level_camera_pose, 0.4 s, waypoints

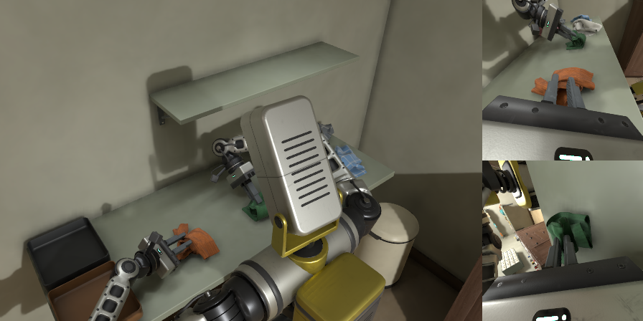R 52 876 945, 53 61 -58, -41 79 45, 7. L -163 857 757, 59 28 76, 65 40 -64, 17. Base. Camera 917, 0 60 80, 100 0 0
R513719486553561442459579545007 L459714439559528576565540436017 B500500500

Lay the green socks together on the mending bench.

R511719488553562442458579546004 L459714440558527577566540436017
